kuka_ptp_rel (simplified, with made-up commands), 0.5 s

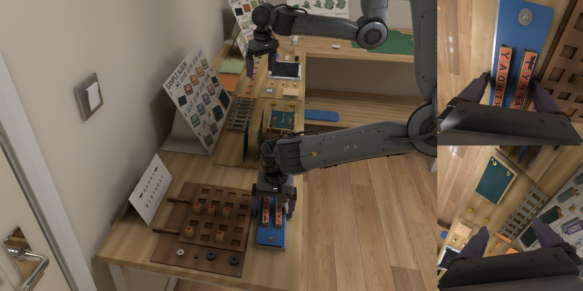R joints -15 4 -1 117 15 -102 32, 340 -272 210, 0 0 -100, 71 71 0, 94. L joints -19 25 -17 91 -35 -60 -31, 240 260 18, 0 0 -100, 100 4 0, 90. Torso joints 771. Base. Camera 238 953 735, 18 -79 -58, -98 -20 -2

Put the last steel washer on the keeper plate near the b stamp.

R: PTP_REL {A1 0.02, A2 0.04, A3 0.03, A4 0.11, A5 -0.01, A6 -0.13, A7 0.00}
L: PTP_REL {A1 -3.39, A2 -3.40, A3 9.24, A4 8.88, A5 -11.95, A6 -6.90, A7 5.09}
